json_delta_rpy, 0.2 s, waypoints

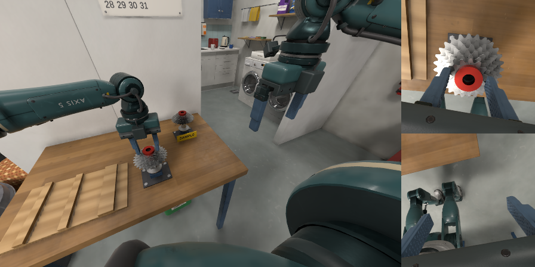R 279 -309 300, 0 0 -100, 0 -100 0, 110. L 481 -12 146, 0 0 -100, -12 -99 0, 52. Base. Camera 107 -37 468, 71 -33 -62, -42 -91 0

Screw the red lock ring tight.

{"right": {"position": {"x": 0.0, "y": 0.0, "z": -0.1}}, "left": {"position": {"x": 0.0, "y": -0.2, "z": 0.2}, "rotation": {"roll": 0.0, "pitch": 0.0, "yaw": 26.5}}, "base": {"forward": -0.1, "left": 0.1, "turn_left": 0.0}}
